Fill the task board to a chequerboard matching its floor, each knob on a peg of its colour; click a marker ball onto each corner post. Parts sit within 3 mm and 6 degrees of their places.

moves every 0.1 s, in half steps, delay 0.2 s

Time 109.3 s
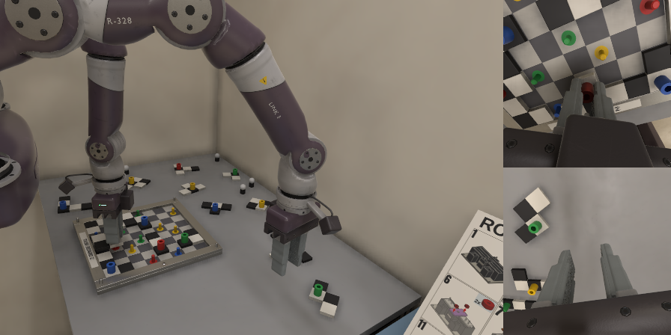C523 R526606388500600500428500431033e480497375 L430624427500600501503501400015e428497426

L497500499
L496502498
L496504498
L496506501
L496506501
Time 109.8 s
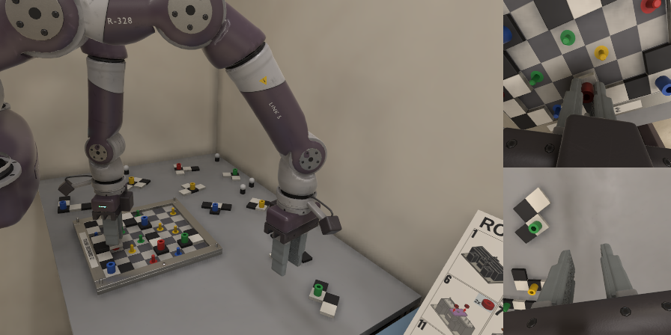C523 R526606388500600500428500431033e480497375 L430624427500600501503501400015e428498426

L497506499
L496504501
L496502501
L496502501
hold
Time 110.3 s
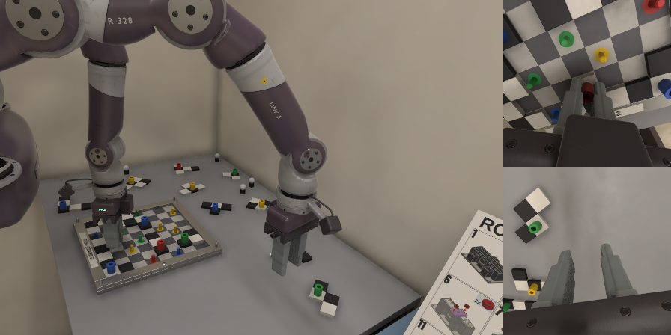C523 R526606388500600500428500431033e480497375 L430626427500600501503501400015e428499426

hold
L496498501500500500519
hold
hold
L500500500
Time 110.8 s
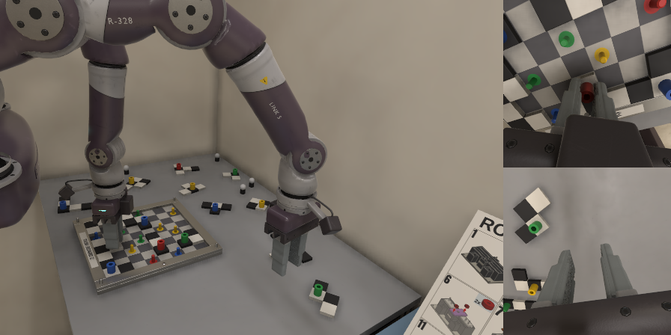C523 R526606388500600500428500431033e480497375 L430627427500600500503500400035e428499426

hold
hold
hold
L497492499
L497486499
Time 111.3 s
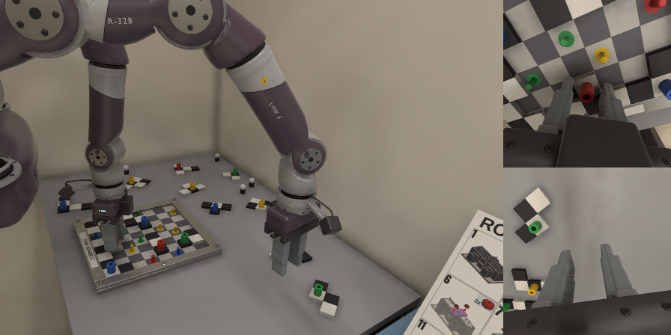C523 R526606388500600500428500431033e480497375 L430627427500600500503501400034e428500426

L497476499
L498468501
L507460507500504500500
L517456518498508501500
L534464533498512501500
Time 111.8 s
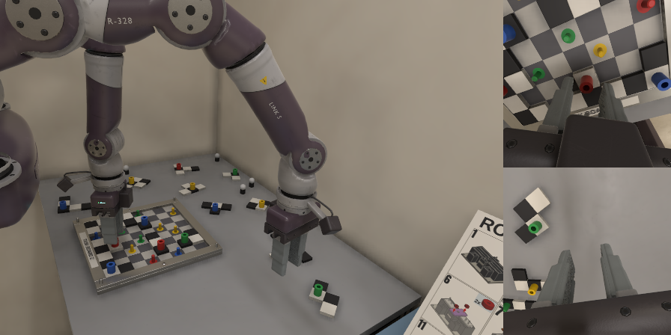C523 R526606388500600500428500431033e480497375 L431619427500600500502500400034e426492427

L547474550500518500500
L556486559500522500500
L559492564500524500500
L557496565502526499500
L557498565502526499500
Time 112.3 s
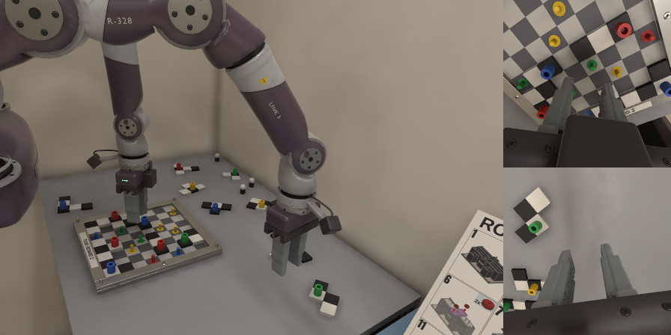C523 R526606388500600500428500431033e480497375 L444613441499600499484499401034e426489439

L558502562502524499500
L560504561502524499500
L558500562502524499500
L555496562502524499500
L554496560502524499500
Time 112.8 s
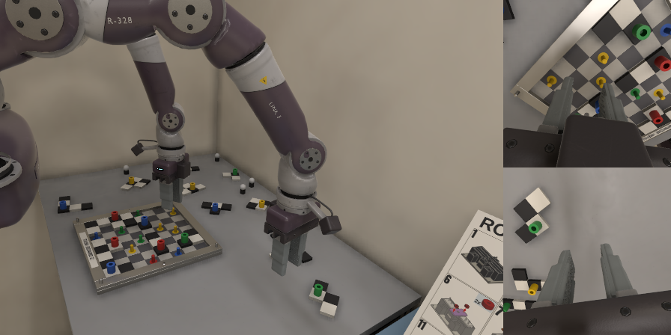C523 R526606388500600500428500431033e480497375 L461613458499600500461499408034e429495450

L551500555501522497500
L549502552501520497500
L547504546502518499500
L542510542502516499500
L537518538502514499500
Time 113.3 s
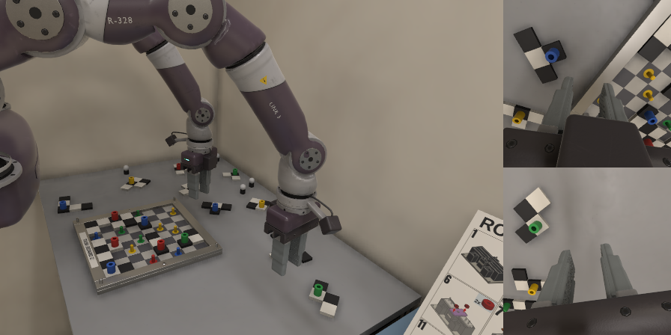C523 R526606388500600500428500431033e480497375 L475613472500600500444500417034e431502457

L527524530500512500500
L518530520501510497500
L509532511501506497500
L505532504
L503530501
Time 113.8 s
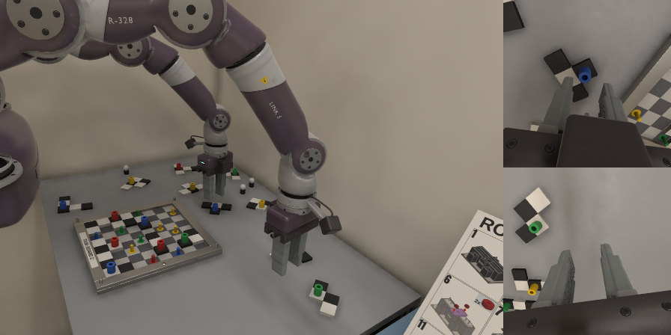C523 R526606388500600500428500431033e480497375 L483621480499600500434499425034e433518462

L499528498
L497522499
L497516499
L497510499
L497506499
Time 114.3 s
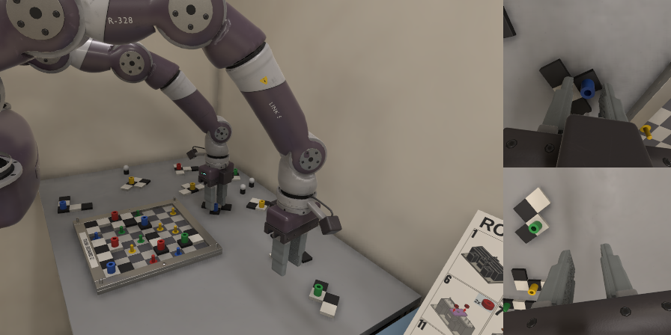C523 R526606388500600500428500431033e480497375 L484628480499600500434500425034e433526462

hold
hold
L497498499500500500466
hold
hold
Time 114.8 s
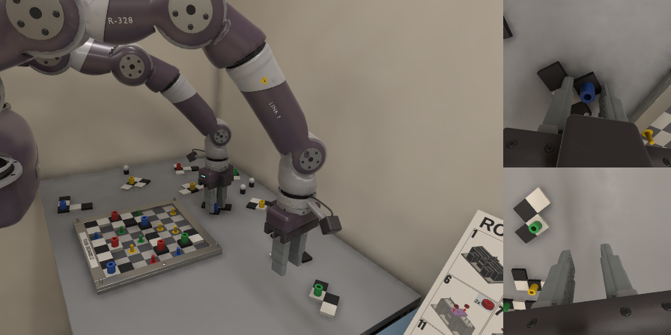C523 R526606388500600500428500431033e480497375 L484629480499600500434500425029e433527462

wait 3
L497492502
L496484501
L496476501
L497466499
L492454498500502500500
